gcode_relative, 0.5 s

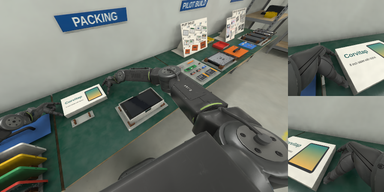R 673 16 27, -12 63 -76, 98 19 0, 60, tips 13 -10 103, 13 87 104, 5 37 62, -9 34 55, -18 33 50. L 617 295 27, 12 -63 -76, -98 -19 0, 60, tips 13 10 103, 13 -89 104, 5 -36 63, -8 -34 55, -18 -33 50. Base. Camera 124 -31 525, 57 -27 -77, -43 -91 0

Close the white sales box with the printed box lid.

T1 G91 G1 X-3.6 Y15.9 Z-1.0 A0.0 B0.0 C0.0 S59.8
T2 G91 G1 X2.8 Y-16.7 Z-1.3 A0.0 B0.0 C0.0 S60.2
